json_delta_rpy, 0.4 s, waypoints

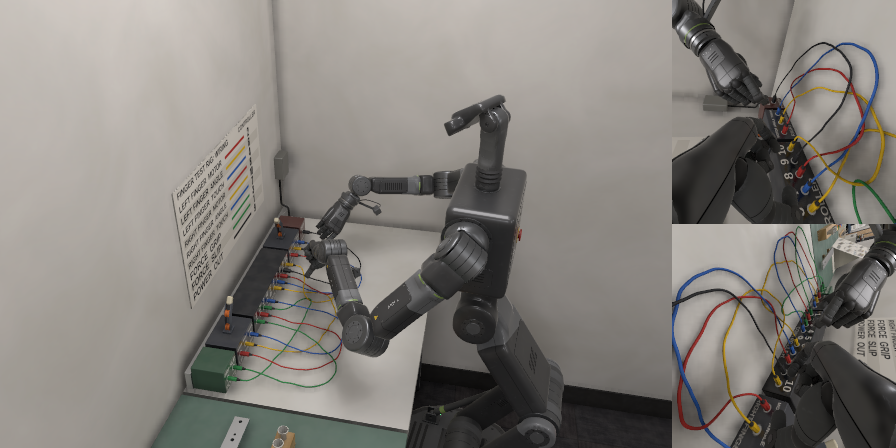R 538 -226 115, 62 -1 -78, -11 99 -10, 28, tips 16 17 107, 16 77 108, 6 43 74, -10 40 66, -21 39 59. L 517 -42 116, 62 3 -78, -11 99 -4, 28, tips 16 -17 107, 16 -77 108, 6 -44 74, -10 -40 66, -21 -39 60. Base. Camera -141 1465 1296, 30 -80 -53, -94 -34 -1

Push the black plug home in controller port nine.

{"right": {"position": {"x": -26.1, "y": -8.1, "z": 17.0}, "rotation": {"roll": 0.1, "pitch": 0.2, "yaw": 0.1}, "thumb": {"thumb_x": -0.1, "thumb_y": -0.2, "thumb_z": 0.0}, "index": {"index_x": 0.0, "index_y": 0.1, "index_z": 0.0}, "middle": {"middle_x": 0.0, "middle_y": 0.0, "middle_z": 0.1}, "ring": {"ring_x": 0.0, "ring_y": 0.0, "ring_z": 0.2}, "little": {"little_x": 0.6, "little_y": -0.1, "little_z": -0.4}}, "left": {"position": {"x": -26.7, "y": 2.2, "z": 15.3}, "rotation": {"roll": 0.1, "pitch": 0.2, "yaw": 0.0}, "thumb": {"thumb_x": -0.1, "thumb_y": 0.3, "thumb_z": -0.1}, "index": {"index_x": 0.0, "index_y": -0.2, "index_z": 0.0}, "middle": {"middle_x": 0.0, "middle_y": 0.0, "middle_z": 0.1}, "ring": {"ring_x": 0.0, "ring_y": 0.0, "ring_z": -0.1}, "little": {"little_x": 0.2, "little_y": 0.3, "little_z": -0.7}}, "base": {"forward": 0.3, "left": 0.0, "turn_left": 0.0}}
